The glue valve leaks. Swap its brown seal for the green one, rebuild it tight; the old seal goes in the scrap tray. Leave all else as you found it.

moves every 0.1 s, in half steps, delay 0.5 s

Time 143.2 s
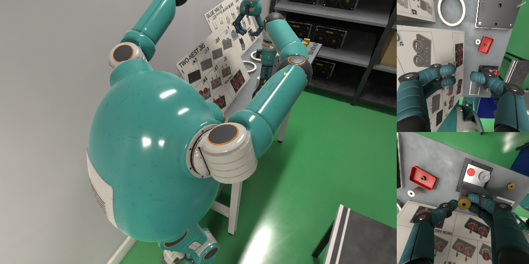C545 R561655482500600500484500401017t500483644i512517646m488517646e562600407 L548626526500600500586500449023t500521629i512481630m488481630e478573502

R500504500500530500500
R501502498500578500500e503496499
R503500499497608501500
R503498499497616501500
R501500498497618501500e505496498
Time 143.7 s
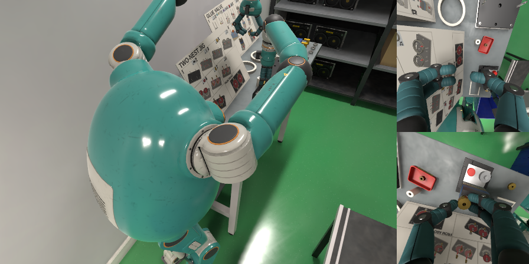C545 R560656482500600500484500401017t500483644i512517646m488517646e562601407 L548626526500600500586500449023t500521629i512481630m488481630e478573502

R501500498498618499500
R501500498500616500500
R499496497500616500500e502492496
R498498499497618501500
R498498499497618501500
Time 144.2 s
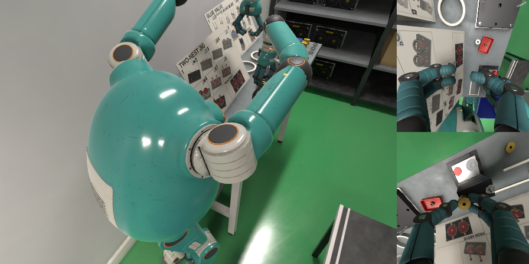C545 R561657482500600500417500444017t500483644i512517646m488517646e562601407 L548626526500600500586500449023t500521629i512481630m488481630e478573501

R498498499499618502500
R498498499499618502500t500509497i500493498m500493498e503490497
R498498499497618501500
R497498501498616499500
R497498501498616499500
